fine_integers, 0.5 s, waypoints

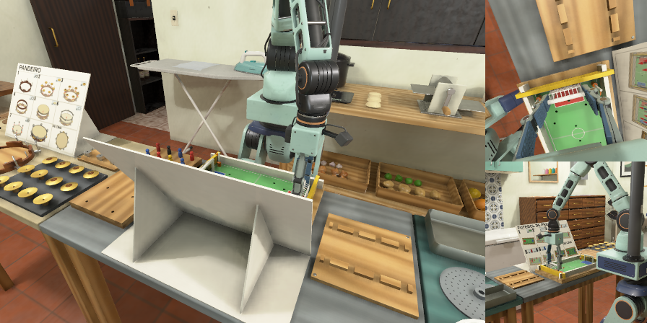R 390 181 891, 0 1 -100, 100 0 0, 76. Base. Camera 960 274 1296, -79 -36 -50, -42 91 1
38958,18098,89101,-22221,-22174,-92,7559,0,0,0

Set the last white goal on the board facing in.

38950,18100,88663,-22322,-22085,-82,6641,13,-46,4
